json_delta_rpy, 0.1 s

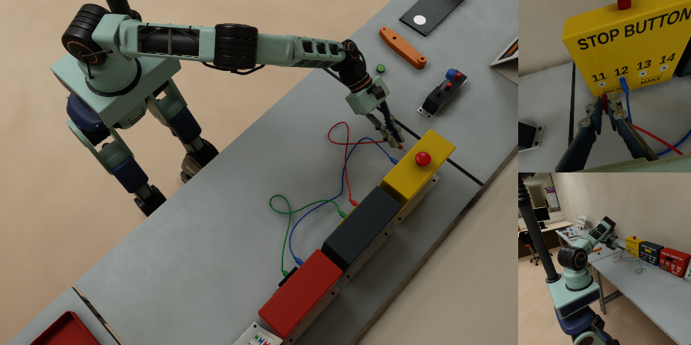R 674 432 74, 80 -3 -60, -3 -100 1, 11. Base. Camera 823 -237 1174, -30 28 -91, 73 69 -3

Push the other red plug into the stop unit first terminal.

{"arm": {"position": {"x": 3.2, "y": -0.1, "z": -0.1}, "grip": 0.00}}
